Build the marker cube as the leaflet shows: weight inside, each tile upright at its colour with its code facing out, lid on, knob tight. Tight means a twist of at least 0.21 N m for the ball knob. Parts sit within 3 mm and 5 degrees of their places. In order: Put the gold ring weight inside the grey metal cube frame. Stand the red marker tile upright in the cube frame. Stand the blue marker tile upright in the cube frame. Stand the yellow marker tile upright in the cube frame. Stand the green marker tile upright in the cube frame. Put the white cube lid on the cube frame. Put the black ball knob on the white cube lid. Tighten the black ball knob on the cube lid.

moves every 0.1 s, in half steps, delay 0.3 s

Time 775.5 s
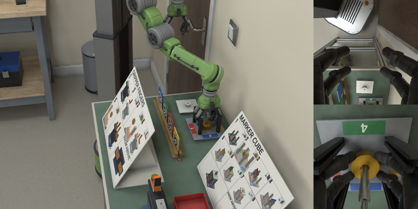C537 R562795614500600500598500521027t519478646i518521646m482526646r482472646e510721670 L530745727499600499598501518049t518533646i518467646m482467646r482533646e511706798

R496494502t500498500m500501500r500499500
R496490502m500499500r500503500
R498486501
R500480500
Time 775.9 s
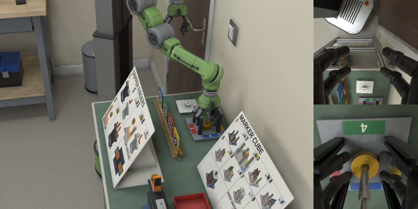C537 R562795614500600500598500521045t519469646i518529646m482531646r482467646e510721670 L530745727499600499598501518049t518533646i518467646m482467646r482533646e511706798

R498472501
R499466503
R497460503
R499454503
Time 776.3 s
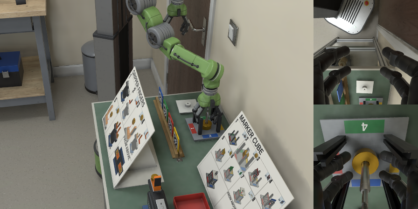C537 R562791614500600499598500521044t519470646i518530646m482530646r482470646e509721670 L530745727499600499598501518049t518533646i518467646m482467646r482533646e511706798

R500452504
R500452504
R499452503
R494454501
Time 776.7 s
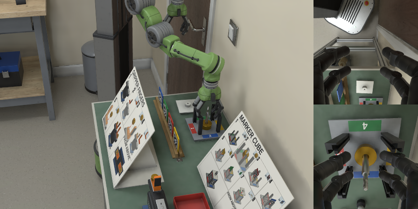C537 R562782614501600499598500521044t519470646i518530646m482530646r482470646e509720671 L530745727499600499598501518049t518533646i518467646m482467646r482533646e511706798

R488456499
R479464498
R467476495
R458484491
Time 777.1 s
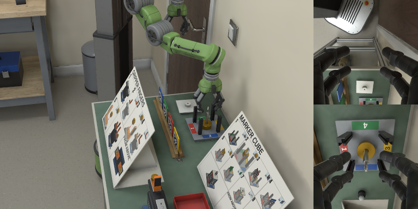C537 R561772614501600499598500521044t519470646i518530646m482530646r482470646e509718671 L530745727499600499598501518049t518533646i518467646m482467646r482533646e511706798

R454490491
R454492491
R454496491
R454500491
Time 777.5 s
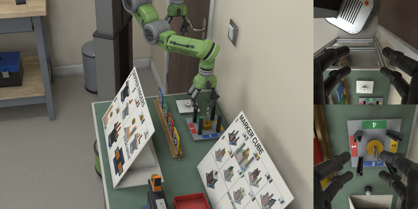C537 R553769613501600500598500521044t519470646i518530646m482530646r482470646e505718672 L530745727499600499598501518049t518533646i518467646m482467646r482533646e511706798

R454504491
R455504488
R455502488
R455502488e483498506
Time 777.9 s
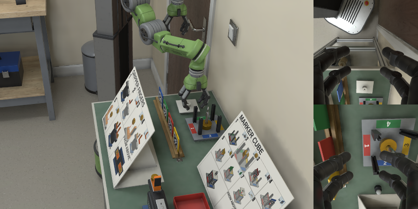C537 R544769610500600500598500521044t519470646i518530646m482530646r482470646e500719673 L530745727499600499598501518049t518533646i518467646m482467646r482533646e511706798

R453504489
R454506491
R457510493
R462512493
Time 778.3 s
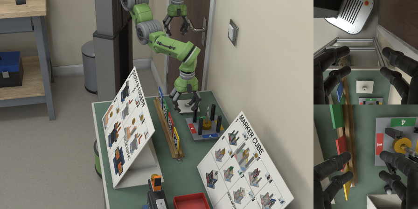C537 R534770607501600500598500521044t519470646i518530646m482530646r482470646e497719674 L530745726499600499598501518049t518533646i518467646m482467646r482533646e511705798

R467516495
R473516495
R479514497
R484510499
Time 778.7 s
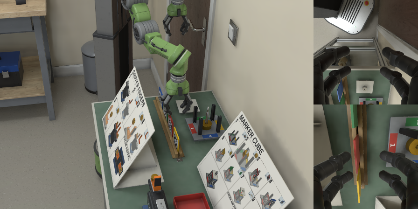C537 R526773605500600500598500521044t519470646i518530646m482530646r482470646e494720675 L530745727499600499598501518049t518533646i518467646m482467646r482533646e511705798

R489506501
R494504501
hold
hold
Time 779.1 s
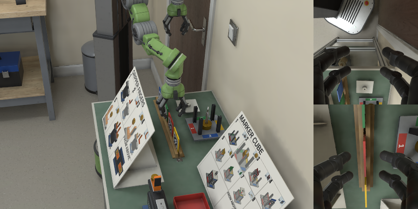C537 R523776604500600500598500521044t519470646i518530646m482530646r482470646e493721675 L530745726499600499598501518049t518533646i518467646m482467646r482533646e511705798

hold
R499502503t500503500i500496500m500496500r500504500
R501506502t500509500i500491500m500490500r500510500
R500512500t500502500i500496499m500495499r500504499
R500514500t500510498i500485496m500484496r500516496
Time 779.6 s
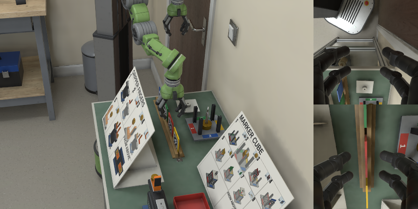C537 R523776604500600500598500521043t519471646i518529646m482529646r482471646e493721675 L530745727499600499598501518049t518533646i518467646m482467646r482533646e511705798

R500516500t500502501i500498501m500497501r500503501
R501516502t500503501i500499502
R499518503t500503500i500497500m500496500r500503500
R499518503t500513495i500481493m500482493r500518493
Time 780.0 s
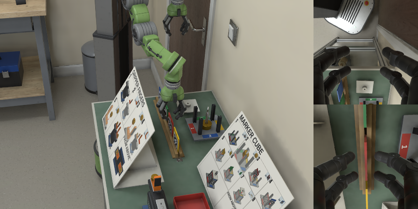C537 R523780604500600500598500521022t519480645i518518644m482517645r482483645e493722675 L530745727499600499598501518049t518533646i518467646m482467646r482533646e511705798

R499514503t500500501i500501500m500502500r500499500
R499506503t500496502
Rm500512504r500488504
R499500503m500505501r500495501
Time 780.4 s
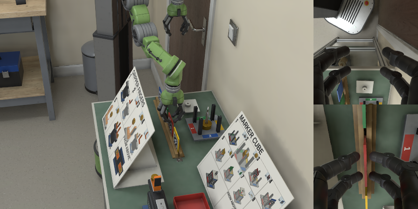C537 R523783604500600500598500521007t519487644i518510643m482509643r482490643e493723675 L530745727499600499598501518049t518533646i518467646m482467646r482533646e511705798

Rm500501500
hold
Rt500503500i500498501m500497500r500503500
Rt500505500i500496501m500495500r500504500
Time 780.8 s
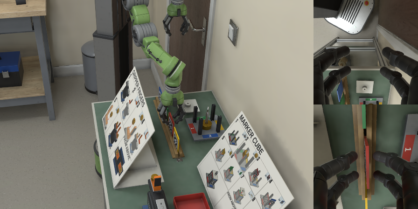C537 R523784604500600500598500521024t519480647i518520646m482520646r482480646e493723675 L530745727499600499598501518049t518533646i518467646m482467646r482533646e511705798

Rt500505500r500504500
Rt500505500i500494500m500495500r500505500
Rt500505500i500494500m500495500r500504500
Rt500505500i500494500m500495500r500505500
Rt500505500i500494500m500495500r500505500
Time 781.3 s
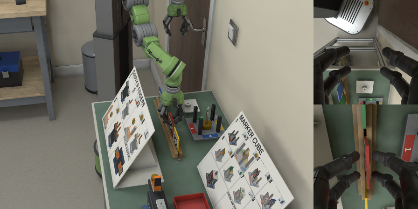C537 R523784604500600500598500521015t519485647i518517647m482516646r482484646e493723675 L530745727499600499598501518049t518533646i518467646m482467646r482533646e511705798

Rt500505500i500494499m500495500r500505500
Rt500505500i500494499m500495500r500505500
Rt500500499i500499499m500495500r500505500
Rt500505498i500493497m500494498r500505498
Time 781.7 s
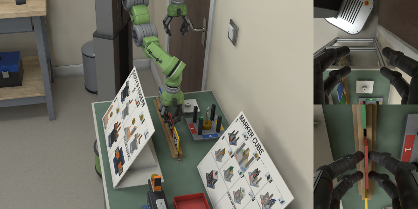C537 R523784604500600500598500521003t519491647i518510647m482510647r482489646e493723675 L530745727499600499598501518049t518533646i518467646m482467646r482533646e511705798

Rt500514493i500481490m500483490r500517491
Rt500522488i500471483m500472483r500527483
Rt500523487i500468480m500469480r500530481
Rm500470481
hold
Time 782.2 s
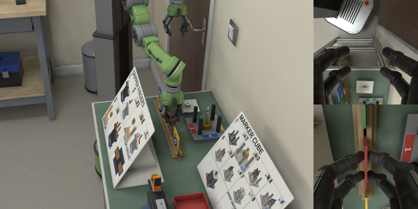C537 R523784604500600500598500521000t519493647i518508646m482507646r482493646e493723675 L530745727499600499598501518049t518533646i518467646m482467646r482533646e511705798

R499494503
R497492503
R499490503
R499486503
R499480503
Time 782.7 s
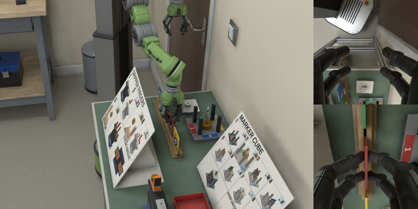C537 R523783604500600500598500521000t519494646i518508646m482507646r482493646e493723675 L530745726499600499598501518049t518533646i518467646m482467646r482533646e511705798

R498476501
R498472501
R499468503
R502464504
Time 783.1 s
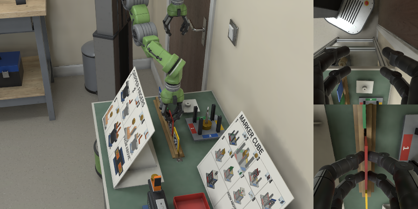C537 R523780604500600500598500521000t519494646i518508646m482507646r482493646e493722675 L530745726499600499598501518049t518533646i518467646m482467646r482533646e511705798

R502462504
R504462505
R510462507
R517464508
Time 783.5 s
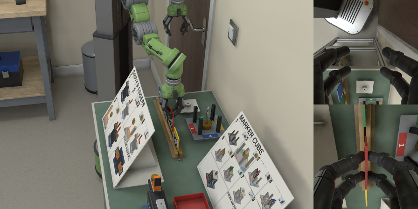C537 R523773604500600499598500521000t519494646i518508646m482507646r482493646e493720675 L530745726499600499598501518049t518533646i518467646m482467646r482533646e511705798

R521468508
R524470509
R526474508
R528476509
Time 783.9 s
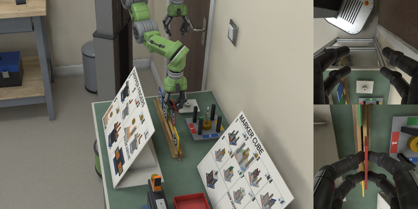C537 R527766605500600499598500521000t519494646i518508646m482507646r482493646e494718674 L530745727499600499598501518049t518533646i518467646m482467646r482533646e511705798

R531478510
R531478510
R532482512
R533486513
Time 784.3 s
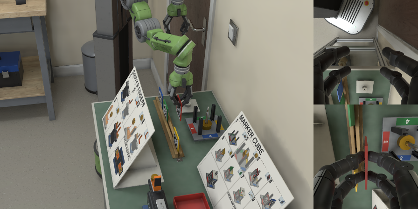C537 R533761607500600499598500521000t519494646i518508646m482507646r482493646e497716673 L530745726499600499598501518049t518533646i518467646m482467646r482533646e511705798

R535488514
R535490513
R532494512
R530498513
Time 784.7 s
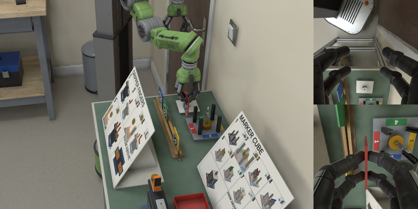C537 R540758609500600500598500521000t519494646i518508646m482507646r482493646e500714672 L530745727499600499598501518049t518533646i518467646m482467646r482533646e511705798

R529502511499500498500
R526502508
R520502506
R515502504
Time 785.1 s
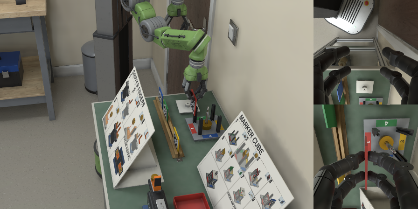C537 R547758611500600500598500521000t519494646i518508646m482507646r482493646e503714671 L530745727499600499598501518049t518533646i518467646m482467646r482533646e511705798

R511502504
R509500505
R506500504
hold
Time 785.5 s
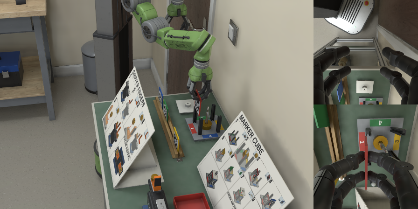C537 R551759611500600500598500521000t519494646i518508646m482507646r482493646e505714671 L530745727499600499598501518049t518533646i518467646m482467646r482533646e511705798

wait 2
R500500504
R500502504502498499500
R499504503
R497504503502498499500
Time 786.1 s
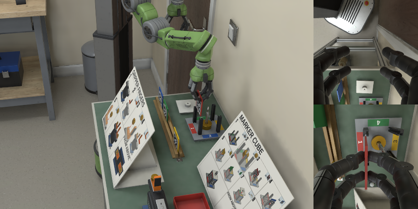C537 R552759611501600499598500521000t519494646i518508646m482507646r482493646e505715671 L530745727499600499598501518049t518533646i518467646m482467646r482533646e511705798

R497504503502496499500
R497502503
hold
hold
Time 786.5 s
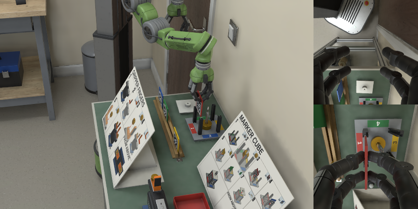C537 R552761612501600501597499522000t519494646i518508646m482507646r482493646e505715670 L530745727499600499598501518049t518533646i518467646m482467646r482533646e511705798

R498498501
hold
R498502501
R500504500
R500504500
R499504503
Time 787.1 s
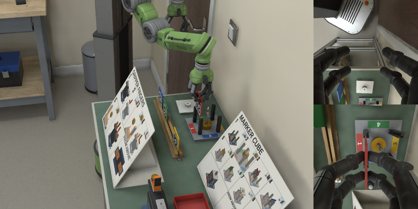C537 R552761612501600501597499523000t519494646i518508646m482507646r482493646e505715670 L530745727499600499598501518049t518533646i518467646m482467646r482533646e511705798

R497504503
R497504503
R499504503
R499506503
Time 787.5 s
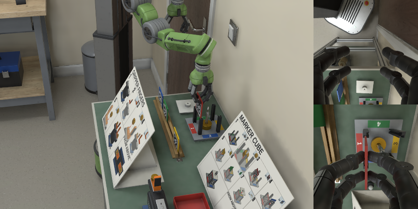C537 R552763611501600501597499523000t519494646i518508646m482507646r482493646e505715670 L530745726499600499598501518049t518533646i518467646m482467646r482533646e511705798

R499508503
R499510503
R499512503
R497510503
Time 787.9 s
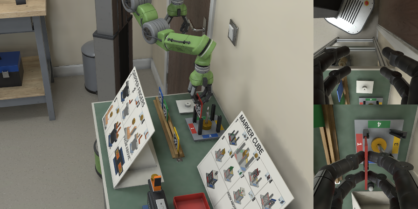C537 R552764611501600501597499523000t519494646i518508646m482507646r482493646e505716671 L530745727499600499598501518049t518533646i518467646m482467646r482533646e511705798

R497506503
hold
hold
R499498503
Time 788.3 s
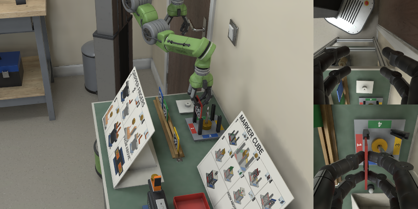C537 R552767611501600501597499523000t519494646i518508646m482507646r482493646e504717671 L530745726499600499598501518049t518533646i518467646m482467646r482533646e511705798

hold
R499500503
R499502503
R499506503
R497510503
R498514501
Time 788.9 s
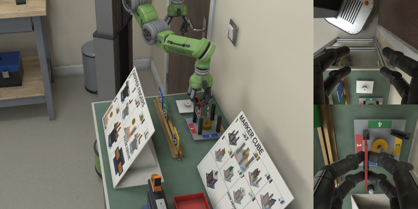C537 R552767611501600501597499523000t519494646i518508646m482507646r482493646e504717671 L530745727499600499598501518049t518533646i518467646m482467646r482533646e511705798

R498518501
R499520503
R499520503
R499522503
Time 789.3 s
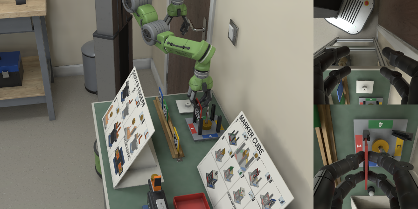C537 R552771611501600501597499523000t519494646i518508646m482507646r482493646e504718671 L530745727499600499598501518049t518533646i518467646m482467646r482533646e511705798

R498522501
R497520503
R499520503
R499520503
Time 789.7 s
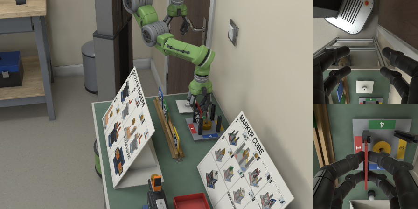C537 R552776611501600501597499523000t519494646i518508646m482507646r482493646e504720671 L530745727499600499598501518049t518533646i518467646m482467646r482533646e511705798

R499520503
R499516503
R498512501
R498508501
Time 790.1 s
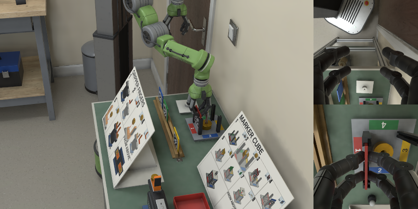C537 R552781611501600501597499523000t519494646i518508646m482507646r482493646e504721671 L530745727499600499598501518049t518533646i518467646m482467646r482533646e511705798

R499504503
hold
hold
hold
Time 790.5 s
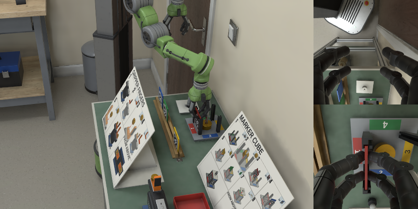C537 R552783611501600501597499523000t519494646i518508646m482507646r482493646e504721671 L530745727499600499598501518049t518533646i518467646m482467646r482533646e511705798

hold
Rt500511495i500483492m500484492r500516493
Rt500499500i500499500m500499500r500501500
Ri500501500m500501500r500499500
Rt500499500i500501500m500501500r500499500
Rt500499499i500502499m500502499r500499499
Rt500498499i500502499m500502499r500498499
Rt500490500i500508500m500509500r500491500
Rt500488500i500511500m500511500r500488500
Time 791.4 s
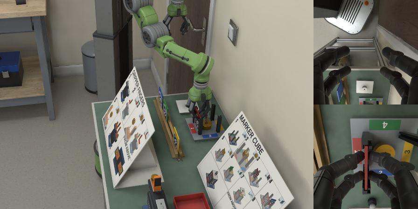C537 R552783611501600501597499523003t519492647i518510647m482509646r482491646e504721671 L530745727499600499598501518049t518533646i518467646m482467646r482533646e511705798

Ri500508501m500509501r500491501
Rt500496500i500504500
hold
Ri500501500
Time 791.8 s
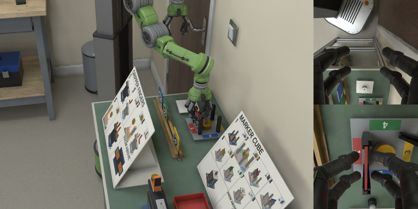C537 R552783611501600501597499523023t519480646i518520647m482519646r482481646e504721672 L530745727499600499598501518049t518533646i518467646m482467646r482533646e511705798

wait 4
Re500508500
hold
R498494501
R498486501
R499480503
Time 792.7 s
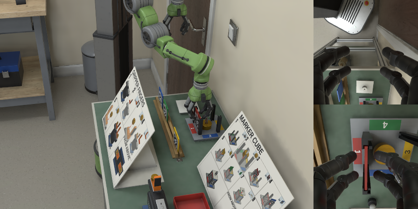C537 R552783611501600501597499523026t519479646i518521647m482520647r482479647e504722672 L530745727499600499598501518049t518533646i518467646m482467646r482533646e511706798

R499474503
R497466503
R493462508
R480466518
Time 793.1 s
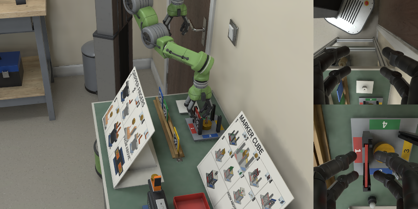C537 R552780611501600501597499523026t519479646i518521647m482520647r482479647e504722671 L530745727499600499598501518049t518533646i518467646m482467646r482533646e511706798

R467474529500502500500
R460484538
R458494542
R455500545
